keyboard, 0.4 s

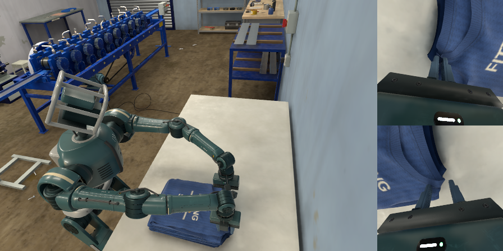R 86 924 559, 4 99 10, 96 -1 -27, 42. L 111 935 721, 2 99 -15, -96 6 27, 8. Base. Camera 1817, -4 58 81, 100 7 0

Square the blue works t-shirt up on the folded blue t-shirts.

R> d2 f5
